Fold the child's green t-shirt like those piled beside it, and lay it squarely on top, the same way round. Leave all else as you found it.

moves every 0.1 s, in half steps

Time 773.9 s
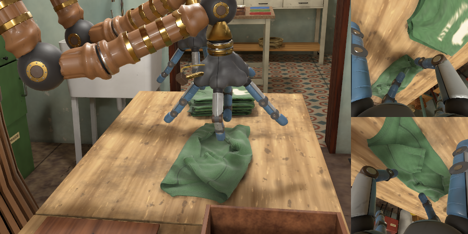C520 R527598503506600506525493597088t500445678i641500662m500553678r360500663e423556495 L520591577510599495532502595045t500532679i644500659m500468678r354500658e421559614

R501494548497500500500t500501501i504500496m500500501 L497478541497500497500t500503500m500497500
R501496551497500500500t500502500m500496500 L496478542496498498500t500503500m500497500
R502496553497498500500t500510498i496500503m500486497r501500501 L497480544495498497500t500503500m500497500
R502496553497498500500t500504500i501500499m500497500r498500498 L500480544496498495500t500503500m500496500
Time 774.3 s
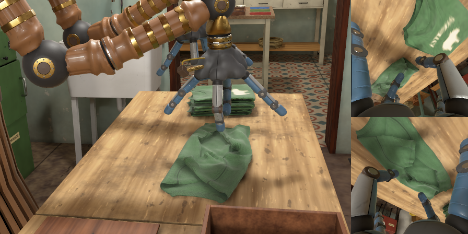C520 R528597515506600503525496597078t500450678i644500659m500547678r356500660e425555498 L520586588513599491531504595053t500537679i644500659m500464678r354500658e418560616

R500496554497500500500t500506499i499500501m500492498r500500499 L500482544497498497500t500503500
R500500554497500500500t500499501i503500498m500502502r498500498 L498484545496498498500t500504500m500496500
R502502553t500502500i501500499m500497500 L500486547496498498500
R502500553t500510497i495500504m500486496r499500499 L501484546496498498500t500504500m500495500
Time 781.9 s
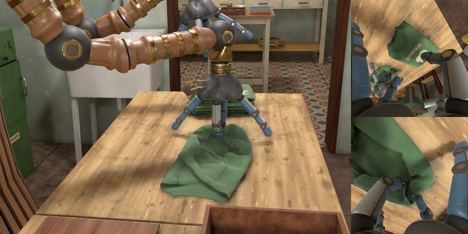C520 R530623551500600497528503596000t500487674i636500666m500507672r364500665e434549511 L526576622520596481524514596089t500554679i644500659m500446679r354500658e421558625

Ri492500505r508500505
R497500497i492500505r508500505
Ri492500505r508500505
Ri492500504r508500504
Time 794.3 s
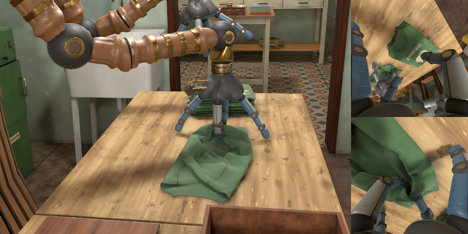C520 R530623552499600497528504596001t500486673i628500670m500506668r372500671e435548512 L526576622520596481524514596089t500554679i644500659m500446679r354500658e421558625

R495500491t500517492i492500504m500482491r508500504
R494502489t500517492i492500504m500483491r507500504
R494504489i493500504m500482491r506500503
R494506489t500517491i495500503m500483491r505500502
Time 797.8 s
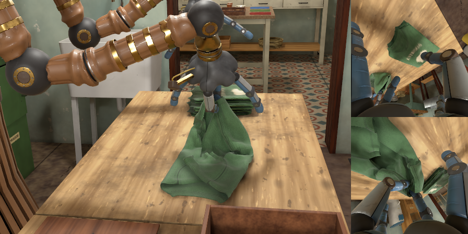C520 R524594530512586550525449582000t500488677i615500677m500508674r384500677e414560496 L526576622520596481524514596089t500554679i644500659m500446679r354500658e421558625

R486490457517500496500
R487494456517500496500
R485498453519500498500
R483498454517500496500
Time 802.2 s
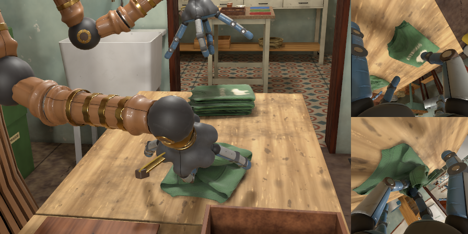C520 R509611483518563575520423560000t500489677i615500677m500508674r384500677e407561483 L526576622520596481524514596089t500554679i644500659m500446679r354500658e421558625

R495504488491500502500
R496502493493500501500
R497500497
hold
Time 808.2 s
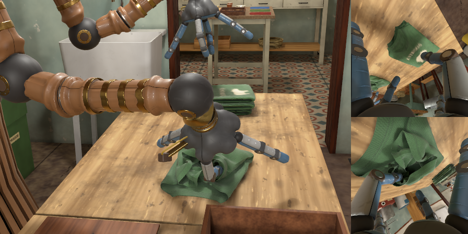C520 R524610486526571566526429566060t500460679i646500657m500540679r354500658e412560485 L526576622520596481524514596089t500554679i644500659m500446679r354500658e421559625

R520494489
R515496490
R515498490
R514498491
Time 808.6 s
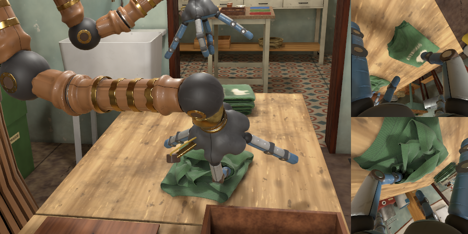C520 R528609483526571566526429566060t500460679i646500657m500540679r354500658e416558484 L526576622520596481524514596089t500554679i644500659m500446679r354500658e421559625

R509498492
hold
hold
hold
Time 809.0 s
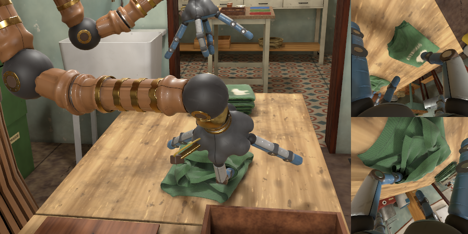C520 R530609482526571566526429566060t500460679i646500657m500540679r354500658e418558483 L526576622520596481524514596089t500554679i644500659m500446679r354500658e421559625

hold
R500500500
hold
hold
hold
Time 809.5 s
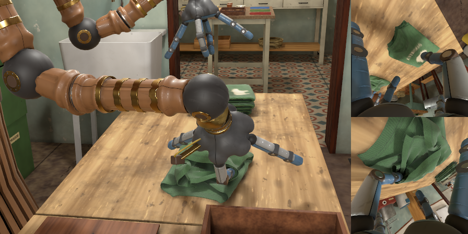C520 R530609482526571566526429566060t500460679i646500657m500540679r354500658e418557483 L526576622520596481524514596089t500554679i644500659m500446679r354500658e421559625

R495498507t500501500m500499500
R495502512t500503500m500497500
R497504515t500505498i499500501m500494498
R499502514t500502500i500500501m500498500
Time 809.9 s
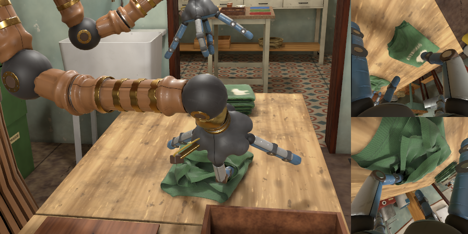C520 R530610485526571566526429566052t500464678i646500658m500536678r354500658e417558484 L526576622520596481524514596089t500554679i644500659m500446679r354500658e421559625

R501502514t500503499m500496499
R502504512t500509497i496500504m500487495r503500503
R500504503t500503501i499500500m500497501r500500499
R496504495t500504502i501500499m500497502r499500499
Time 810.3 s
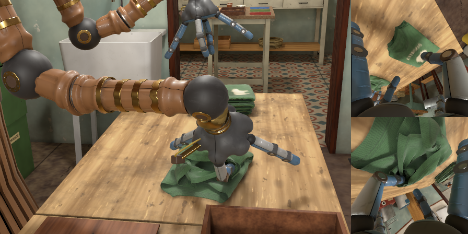C520 R530611486526571566526429566039t500470677i643500660m500528676r356500660e417558484 L526576622520596481524514596089t500554679i644500659m500446679r354500658e421559625

R495506491t500507502m500495503
R495508491t500503498i501500499m500496498r499500500
R494508492t500512494i495500504m500482491r505500505
R495508494t500504500i500500499m500496500r501500500
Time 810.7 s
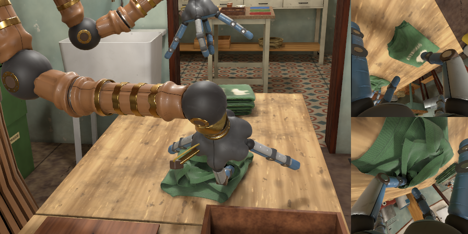C520 R529613484526571566526429566020t500479675i643500660m500518674r356500660e417558484 L526576622520596481524514596089t500554679i644500659m500446679r354500658e421559625

R495508494t500500502i502500498m500502503r499500499
R495506494t500499503m500504504
Rt500503501m500498502
hold
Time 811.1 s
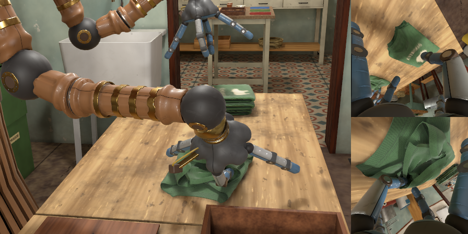C520 R529615483526571566526429566021t500480679i646500657m500521679r354500657e417558483 L526576622520596481524514596089t500554679i644500659m500446679r354500658e421559625

Rt500505500m500495500
Rt500505500m500494499
Rt500505500m500494500
Rt500505500m500495500
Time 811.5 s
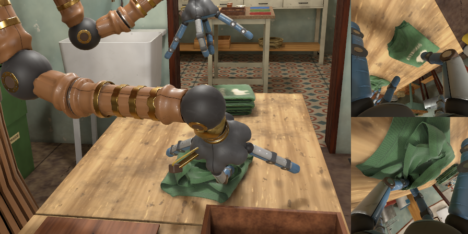C520 R529615483526571566526429566009t500486679i646500657m500515679r354500657e417558483 L526576622520596481524514596089t500554679i644500659m500446679r354500658e421559625

Rt500505500m500495500
Rt500505500m500494500
Rt500505500m500494500
Rt500506500m500492501
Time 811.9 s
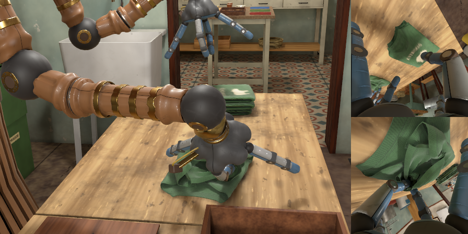C520 R529615483526571566526429566002t500490680i646500657m500511681r354500657e417558483 L526576622520596481524514596089t500554679i644500659m500446679r354500658e421559625

Rt500507500m500491500
Rt500510498m500488496
Rt500517490i497500503m500473486r503500503
Rt500527481i494500505m500458473r507500506
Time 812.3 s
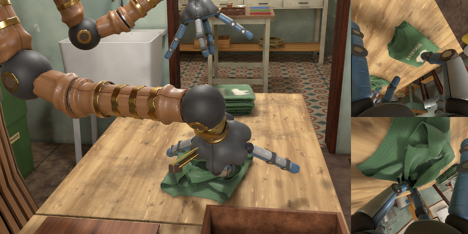C520 R529615483526571566526429566000t500491682i645500658m500510684r355500659e417558483 L526576622520596481524514596089t500554679i644500659m500446679r354500658e421559625

Rt500532476i492500506m500450464r507500506
Ri492500506m500452465r508500506
Ri492500506r508500506
R497498497i492500505r508500506
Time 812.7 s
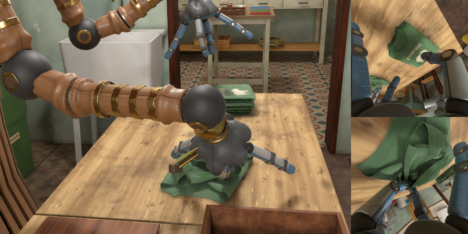C520 R529615483526571566526429566000t500489682i636500665m500508683r364500666e417558483 L526576622520596481524514596089t500554679i644500659m500446679r354500658e421559625

R496496493i492500505r508500505
R494494487i492500505r508500505
R494494484i493500504r507500504
R493494482i493500504r507500504
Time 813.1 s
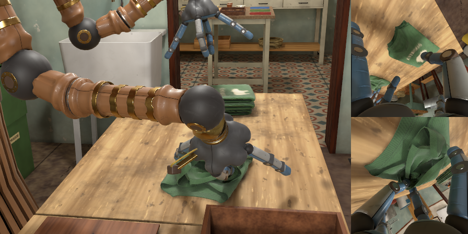C520 R528614480526571566526429566000t500489682i625500672m500508683r375500673e417558483 L526576622520596481524514596089t500554679i644500659m500446679r354500658e421559625

R492494481i493500504r506500503
R491494479i494500503r505500502
R492496478i494500503r504500502
R494498477r504500502
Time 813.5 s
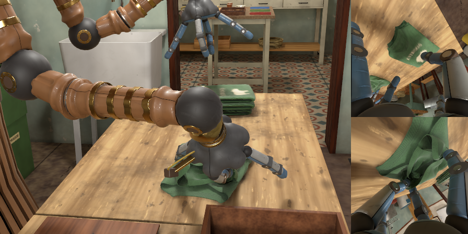C520 R527613475526571566526429566000t500489682i618500676m500508683r381500676e417558481 L526576622520596481524514596089t500554679i644500659m500446679r354500658e421559625

R491498476i497500502r504500502
R491498479r503500501
R490502482
R492502484
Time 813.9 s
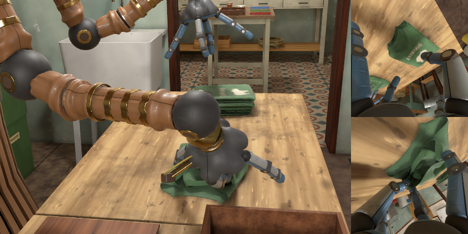C520 R525614471526571566526429566000t500489682i616500677m500508683r385500677e418557480 L526576622520596481524514596089t500554679i644500659m500446679r354500658e421559625

R493502488
R494500492
hold
hold
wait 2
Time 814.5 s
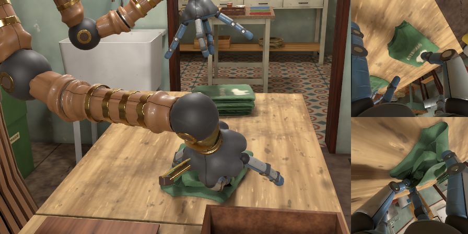C520 R524614469526571566526429566000t500489682i616500677m500508683r385500677e418557479 L526576622520596481524514596089t500554679i644500659m500446679r354500658e421559625

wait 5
R498498501
R502496506t500529480i504500498m500458471r496500498
R503492510t500520488i516500491m500474484r484500492
R500490510t500503495i522500487m500498494r478500487
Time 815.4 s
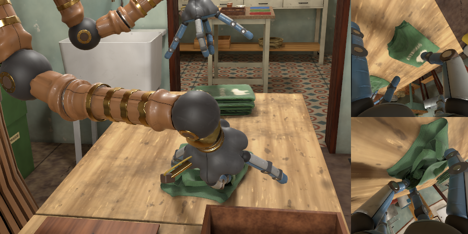C520 R525613470526571566526429566000t500489682i621500674m500508683r379500675e418557479 L526576622520596481524514596089t500554679i644500659m500446679r354500658e421559625

R499490506t500504497i524500484m500500497r480500487
R500490500t500498497i516500488m500505495r485500488
R498492494t500500498i509500493m500500495r490500492
R494494487t500494498m499505495r494500495
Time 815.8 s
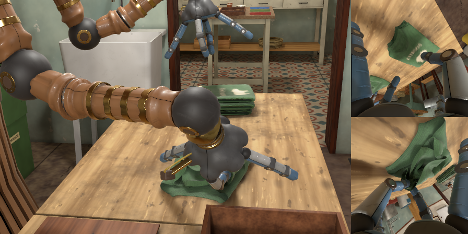C520 R525612470526571566526429566003t500489678i646500658m500512677r356500659e418557479 L526576622520596481524514596089t500554679i644500659m500446679r354500658e421559625

R492494481
R489494478t500491500m500509500
R487494477t500494501m500507502
R483492486500498500500t500491501m500510503
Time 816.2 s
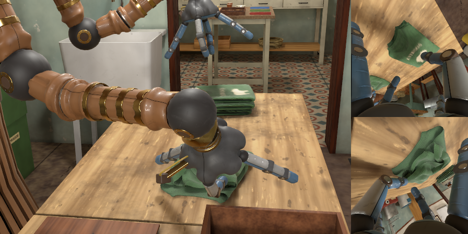C520 R523611466526571566526429566019t500480678i646500657m500519677r354500658e418557478 L526576622520596481524514596089t500554679i644500659m500446679r354500658e421559625

R479490494500494500500t500494501m500506502
R475488498500492500500t500491501m500509502
R470488499500490500500t500497500m500503500
R466488500500488500500t500493500m500507500
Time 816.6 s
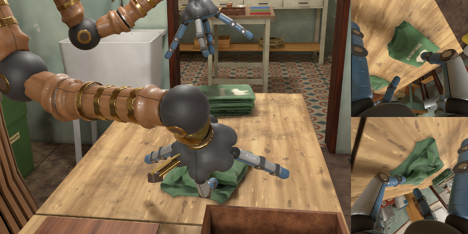C520 R518609464523571567522429567037t500472679i646500657m500528679r354500658e416557478 L526576622520596481524514596089t500554679i644500659m500446679r354500658e421559625

R464488501501488502500t500490500m500511500
R464490504501490502500t500489500m500511500
R465494505500492500500
R465498508500492500500t500498500
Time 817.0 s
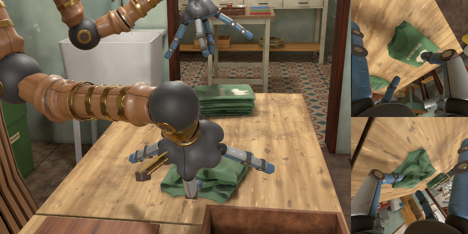C520 R509607465517571568517430569059t500460679i646500657m500539679r354500658e413559478 L526576622520596481524514596089t500554679i644500659m500446679r354500658e421559625

R466498510500494500500
R469498510500494500500
R472498510501494502500
R476498512501494502500
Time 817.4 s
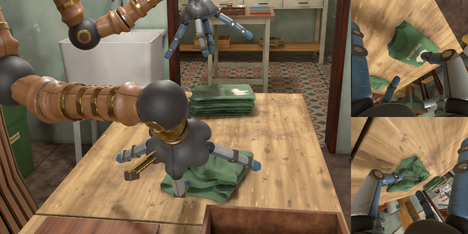C520 R503607467514571569514430570060t500461679i646500657m500540679r354500658e409560480 L526576622520596481524514596089t500554679i644500659m500446679r354500658e421559625

R477498513500494500500
R480498514
R483498511500496500500
R489496506
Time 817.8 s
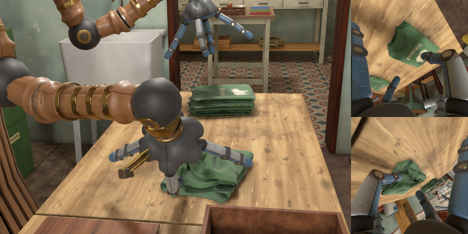C520 R499607470512571569512430570060t500461679i646500657m500540679r354500658e406561481 L526576622520596481524514596089t500554679i644500659m500446679r354500658e421559625

hold
hold
hold
R499496506496496498500
R499490511489494493500
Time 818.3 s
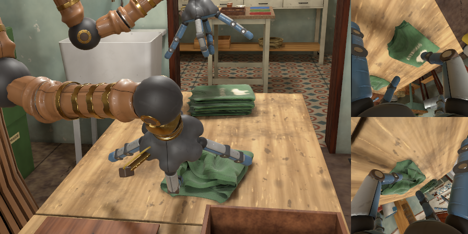C520 R499606470511573568509431572060t500461679i646500657m500540679r354500658e406561482 L526576622520596481524514596089t500554679i644500659m500446679r354500658e421559625

R500488516485492491500t500503499i499500501m500496499r501500501
R500488518482490491500t500502500i499500500m500498500r499500500
R501488520481490490500t500503499m500496499r500500501
R504490520481490490500t500507498i497500502m500491497r505500504
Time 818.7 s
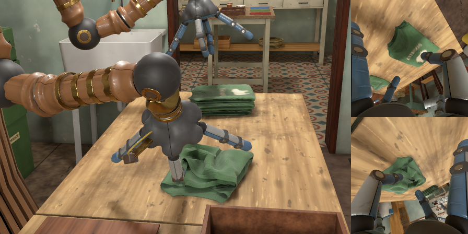C520 R500604473512580559500440580055t500463678i642500661m500537678r354500658e402563484 L526576622520596481524514596089t500554679i644500659m500446679r354500658e421559625

R503492523478488489500t500501500i504500497m500499500r501500500
R503492526475488489500t500504499i503500497m500495498r502500502
R503492526475486489500t500498501i507500494m500502501r497500497
R503494526476486486500t500503499i503500497m500496499r502500502
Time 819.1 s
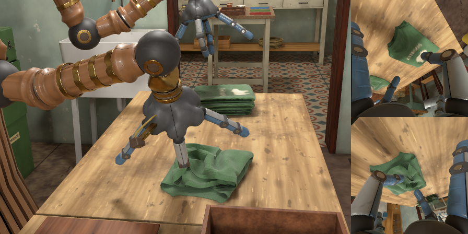C520 R501603478514588546488456589046t500467677i641500662m500532676r356500660e398564488 L526576622520596481524514596089t500554679i644500659m500446679r354500658e421559625

R505496525476486486500t500498501i505500495m500503502r498500498
R502498524475486489500t500504498i501500499m500495498r502500502
R502500524475484492500t500499502i503500498m500502502r497500498
R503502526476480493500t500502500i500500501m500496499r499500500
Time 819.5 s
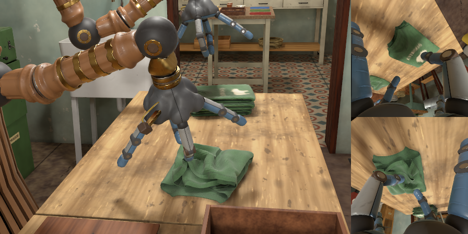C520 R502603484517594528472477593045t500468678i646500658m500532677r355500659e394565491 L526576622520596481524514596089t500554679i644500659m500446679r354500658e421559625

R503506526477480498500t500509496i496500504m500486494r505500504
R503508523477482498500t500501500i500500499m500499501r500500499
R505510522479482497500t500501500i500500499m500499500r499500499
R504512520480482498500t500495503i503500497m500507504r493500494
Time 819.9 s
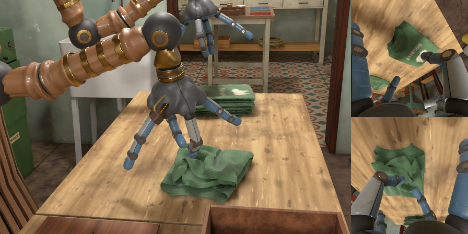C520 R504606488515598515458493591036t500471677i644500659m500527676r360500663e393565493 L526576622520596481524514596089t500554679i644500659m500446679r354500658e421559625

R503516516483486498500t500501500i501500500m500497500r495500495
R502522512487490497500t500508497i497500503m500488495r500500499
R501534507493494498500t500499501i501500500m500503501r496500496
R498542504r495500496
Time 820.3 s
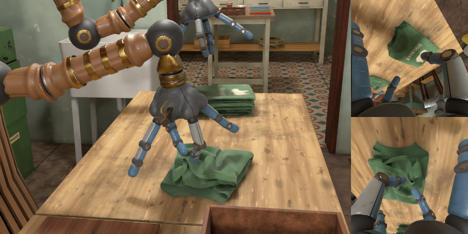C520 R504612490515599508452500588032t500472677i644500659m500524676r360500663e392565494 L526576622520596481524514596089t500554679i644500659m500446679r354500658e421559625

R497528503r491500492
Rm500504502r495500496
hold
Rt500503500m500498500
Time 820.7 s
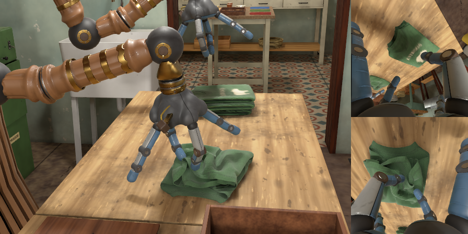C520 R504615491515598508452500588042t500469679i646500658m500531679r355500658e391565494 L526576622520596481524514596089t500554679i644500659m500446679r354500658e421559625

Rt500505500m500495500
Rt500505500
Rt500502499m500497499
Rt500511495i496500504m500484492r501500501
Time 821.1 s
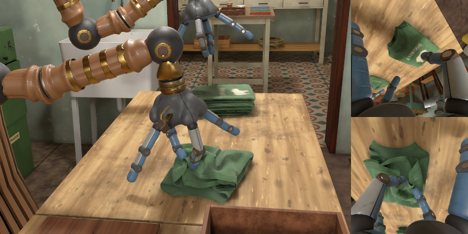C520 R504615491516598508452500588031t500475678i646500658m500525678r356500659e391565494 L526576622520596481524514596089t500554679i644500659m500446679r354500658e421559625

Rt500518490i492500506m500474485r505500504
Rt500520489m500472483r509500507
Rt500514492i492500506m500480487r508500507
Ri492500506m500486491r508500506
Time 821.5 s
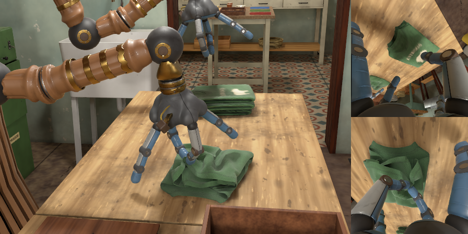C520 R504615491516598508452500588000t500489672i636500665m500507669r364500666e391565494 L526576622520596481524514596089t500554679i644500659m500446679r354500658e421559625

Rt500511494i492500505m500485491r508500506
Rt500513492i492500505m500483489r505500504
Rt500516491i492500505m500481489
Rt500518490i492500505m500480488
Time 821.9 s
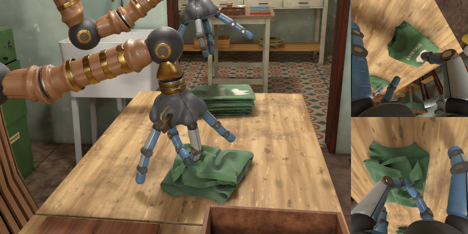C520 R504615491515598508452500588000t500488675i626500672m500506670r372500672e391565494 L526576622520596481524514596089t500554679i644500659m500446679r354500658e421559625

Ri491500505r499500499
Rt500520488i492500504m500478485
hold
Ri496500502m500477483r497500498
